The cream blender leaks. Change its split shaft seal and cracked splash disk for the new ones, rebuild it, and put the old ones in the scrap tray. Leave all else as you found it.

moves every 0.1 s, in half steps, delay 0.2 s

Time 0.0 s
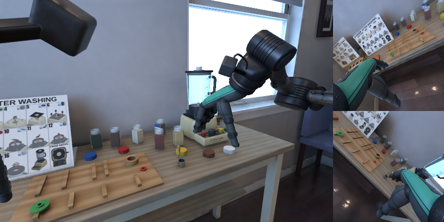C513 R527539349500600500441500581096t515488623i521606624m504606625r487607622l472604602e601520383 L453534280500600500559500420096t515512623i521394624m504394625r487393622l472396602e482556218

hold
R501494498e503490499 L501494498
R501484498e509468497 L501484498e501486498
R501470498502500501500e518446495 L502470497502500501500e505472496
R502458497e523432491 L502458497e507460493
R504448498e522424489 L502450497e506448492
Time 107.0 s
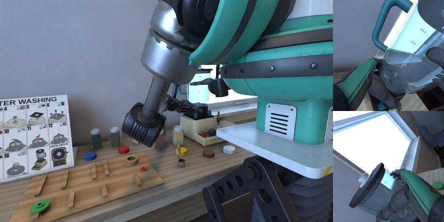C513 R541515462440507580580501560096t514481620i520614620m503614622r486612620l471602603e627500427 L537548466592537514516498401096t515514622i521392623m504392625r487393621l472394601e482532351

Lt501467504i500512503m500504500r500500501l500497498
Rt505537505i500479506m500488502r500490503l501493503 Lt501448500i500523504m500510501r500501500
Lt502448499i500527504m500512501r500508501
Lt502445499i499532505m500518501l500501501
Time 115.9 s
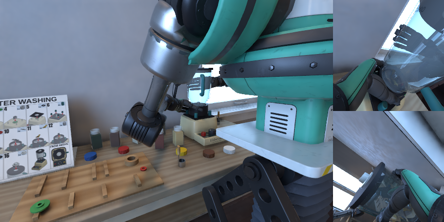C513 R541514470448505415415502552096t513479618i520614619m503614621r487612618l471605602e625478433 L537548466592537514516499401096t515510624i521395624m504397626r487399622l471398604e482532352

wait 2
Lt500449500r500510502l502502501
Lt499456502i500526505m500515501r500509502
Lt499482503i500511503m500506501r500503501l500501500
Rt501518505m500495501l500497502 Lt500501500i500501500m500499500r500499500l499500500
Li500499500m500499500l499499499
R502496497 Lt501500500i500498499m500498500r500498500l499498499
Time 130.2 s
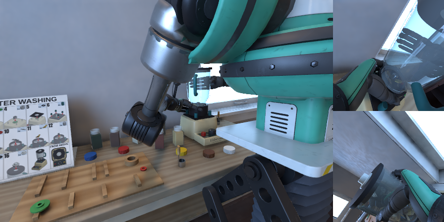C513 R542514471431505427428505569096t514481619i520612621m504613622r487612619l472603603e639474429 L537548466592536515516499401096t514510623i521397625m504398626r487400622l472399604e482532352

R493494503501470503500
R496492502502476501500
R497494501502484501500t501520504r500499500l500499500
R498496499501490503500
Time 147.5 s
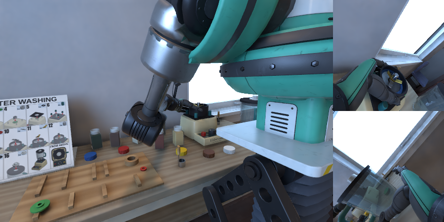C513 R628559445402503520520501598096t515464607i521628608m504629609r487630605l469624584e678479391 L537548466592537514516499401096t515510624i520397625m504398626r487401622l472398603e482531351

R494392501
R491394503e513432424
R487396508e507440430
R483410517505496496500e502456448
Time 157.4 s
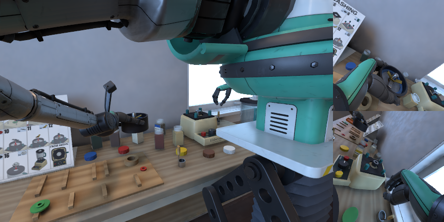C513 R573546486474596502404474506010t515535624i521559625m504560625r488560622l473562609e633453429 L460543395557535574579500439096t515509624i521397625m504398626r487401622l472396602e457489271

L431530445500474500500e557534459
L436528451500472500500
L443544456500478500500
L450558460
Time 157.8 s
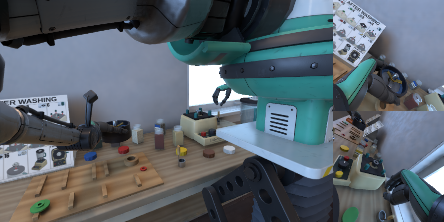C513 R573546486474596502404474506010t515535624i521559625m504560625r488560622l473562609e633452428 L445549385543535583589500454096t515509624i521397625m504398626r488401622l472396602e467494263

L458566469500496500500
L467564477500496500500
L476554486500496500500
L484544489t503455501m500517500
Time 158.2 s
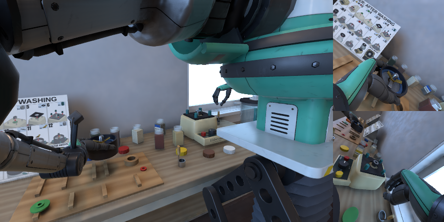C513 R573546486474597502404474506010t515535624i521559625m504560625r488560622l473562609e633453428 L436561379539535585591500459096t515509624i521397625m504398626r488401622l472396602e464495266

L493530493500498500500
L496518495
L498508499
hold
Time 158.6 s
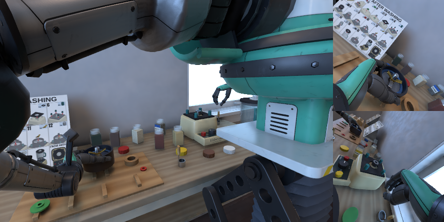C513 R573546486474596502404474506010t515535624i521559625m504560625r488560622l473562609e633453428 L434568377537534586592500460096t516509624i520397625m504399626r488401622l472396602e463499268

hold
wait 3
L500500500
L501504498t501455501
L501506498
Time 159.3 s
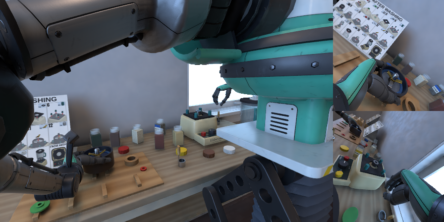C513 R573546486474596502404474506010t515535624i521559625m504560625r488560622l473562609e633453428 L434569377537535586592500460096t516509624i520397625m504399626r488401622l472396602e463499269

L500504500
L500504500
L501504498
L501506498
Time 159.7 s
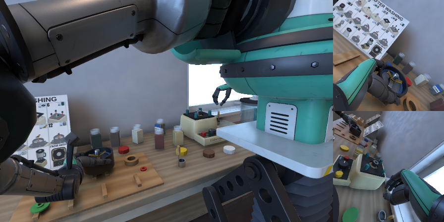C513 R573546486474596502404474506010t515535624i521559625m504560625r488560622l473562609e633453428 L434570377537535586592500460096t516509624i520397625m504399626r488401622l472396602e463500269

L500504500t500455501
L500504500
L500504500
L502506501
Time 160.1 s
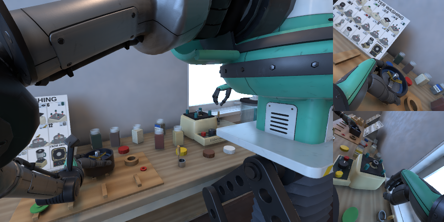C513 R573546486474596502404474506010t515535624i521559625m504560625r488560622l473562609e633453428 L434572377537535586592500460096t515509624i520397625m504399626r487401622l472396602e463501270

L502506501
L500498500
hold
L500498500
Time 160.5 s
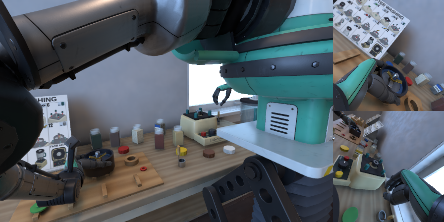C513 R573546486474596502404474506010t515535624i521559625m504560625r488560622l473562609e633453428 L434572377537534586592501460096t516509624i521397625m504399626r488401622l472396602e463501270

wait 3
Lt500464502i500518503m500514500r501508501
Lt500486503i500507502m500505501r500503501
L500500500t500501500i500499500m500499500r500499500
Li500499500m500499500r500499500l500499499
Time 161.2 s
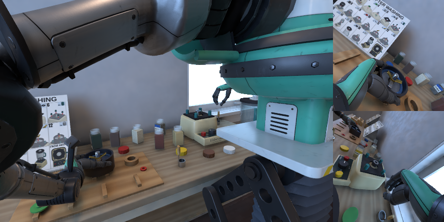C513 R573546486474596502404474506010t515535624i521559625m504560625r488560622l473562609e633453428 L434572377537535586592500460096t515511623i521396625m504398626r488400623l472396602e463501270

Lt501500500i500499500m500498500r500498500l500497498
Lt501500500i500499500m500498500r500498500
Lt501503499i500497498m500495498r500494499l500495496
Lt500510495i500487493m500489494r500488495l500491493
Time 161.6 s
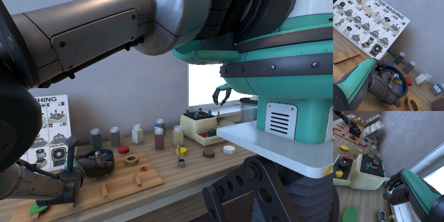C513 R573546486474596502404474506010t515535624i521559625m504560625r488560622l473562609e633453428 L434572377537535586592500460096t515513623i521394624m504396626r488398622l472393600e463501270

Lt500512493i500488492m500487492r500489495l500490491
Lt497508495i500492495r500490494l500492493
Li500498498r500493496l500497497
Lt499500499l500501501
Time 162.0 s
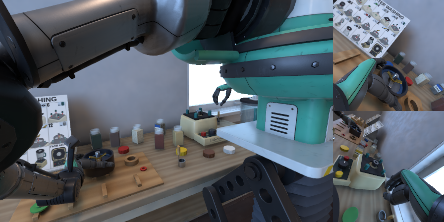C513 R573546486474596502404474506010t515535624i521559625m504560625r488560622l473562609e633453428 L434572377537535586592500460096t515525617i521382617m504383619r488385617l472382591e463501270

Lt502500499l500503503
hold
Lt501500500
hold
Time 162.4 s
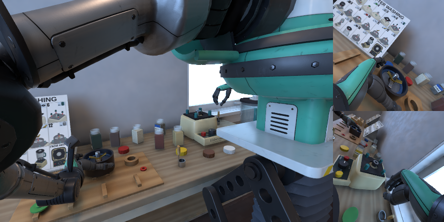C513 R573546486474596502404474506010t515535624i521559625m504560625r488560622l473562609e633453428 L434572377537535586592500460096t515524616i521382616m504382618r487381615l471384593e463501270

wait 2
L501498498
L501494498
L501486498
L501478498
L498468499
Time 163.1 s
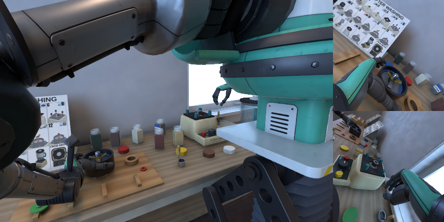C513 R573546486474596502404474506010t515535624i521559625m504560625r488560622l473562609e633453428 L434570377537535586592500460096t515524616i521382616m504382618r487381615l471384593e463500269

L499462497
L501450498
L503440499497502501500e515472474
L503436502e524478473
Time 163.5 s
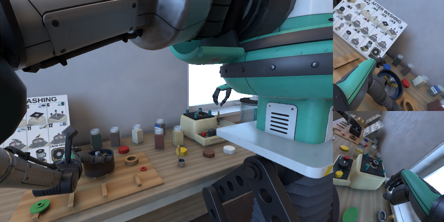C513 R573546486474596502404474506010t515535624i521559625m504560625r488560622l473562609e633453429 L434563376537535586592500460096t515524616i521382616m504381618r487381615l471384593e464495266

L505444503496502502500e530492474
L505458506e524502483
L502476504499502502500e517506490
L501486503e508504496
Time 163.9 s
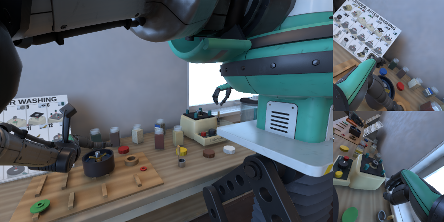C513 R573546486474596502404474506010t515535624i521559625m504560625r488560622l473562609e633453429 L435552377538538585591500459096t515524616i521382616m504381618r488381615l471384593e469493261

hold
hold
hold
hold
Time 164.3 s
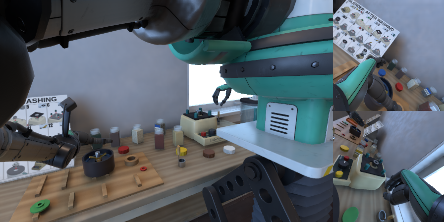C513 R573546486474596502404474506010t515535624i521559625m504560625r488560622l473562609e633453428 L435551377538538584591500459096t515524616i521382616m504381618r488381615l471384593e470494261

Li500501501
Lt500497502i501503503m501502501r500508503l500502502
Lt501493505i502508506m501506504r500541502l501518510
Lt503490505i502511506m502510506r501572477l505557507
Lt501491505i502509505m502510506r502561456l507571479
Lt499494502r501532457l505549457
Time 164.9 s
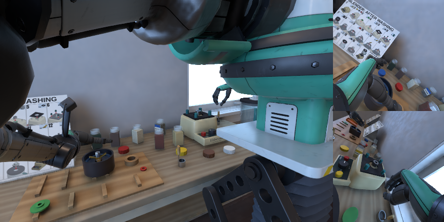C513 R573546486474596502404474506010t515535624i521559625m504560625r488560622l473562609e633453428 L435551377538538584591500458096t516520620i522387621m505385621r488412618l472398602e470494261

Lt498497501r501507474l502518464
Ll500502483
Lr501500495l501500495
Ll500499497
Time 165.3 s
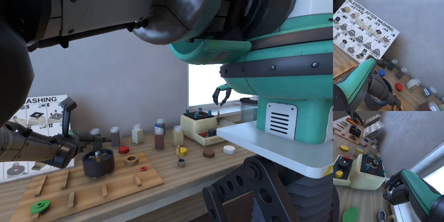C513 R573546486474596502404474506010t515535624i521559625m504560625r488560622l473562609e633453428 L435551377538538584591500458096t515512623i524394624m507394625r490460569l478461564e470494261

Ll501500498
hold
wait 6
L505496506t500491501i500507501m500503500
L514492515499502502500t500486501i500513501m500509500
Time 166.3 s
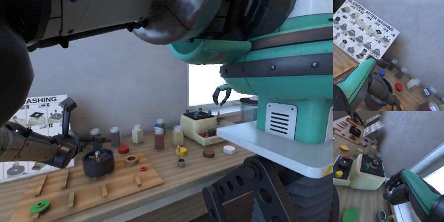C513 R573546486474596502404474506010t515535624i521559625m504560625r488560622l473562609e633453428 L435551377538538584591500458096t515512623i524394624m507394625r491460566l479461559e470494261

L532482527497506501500t500484501i500514501m500512500
L548474540496510502500t500486500i500512500m500512500
L561464552496512502500t500486500i500512500m500512500
L568458559495514504500t500494500i500511500m500512500
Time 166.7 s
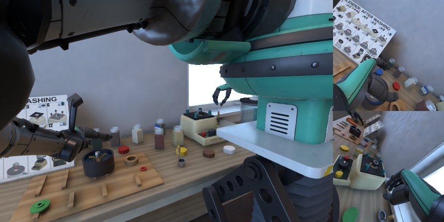C513 R573546486474596502404474506010t515535624i521559625m504560625r488560622l473562609e633453428 L441548382541539582589500455071t515494624i524411626m506406625r491460566l479461559e469494261

L573458563493514503500t500495500i500505500m500511500
L575462564493514503500i500503500m500505500
L576464562496512502500t500500501m500500499
L576466562495514504500t500492499i499506499m500503499r500500499l500499499
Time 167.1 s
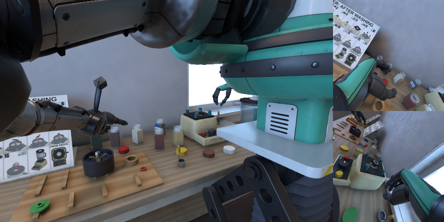C513 R573546486474596502404474506010t515535624i521559625m504560625r488560622l473562609e633453428 L455540395548543576585500447051t515486624i524420626m506420625r491460566l479461559e466497265

L575470564492518509500t500499500i500501500m500502500r499500500l500499500
L572474564488522514500t500493499i500503500m500504500e431490572
L564480559487524515500t500503500i500498500m500500501r500500501l500500501e427476578
L559486552487522515500i500498500e428462584
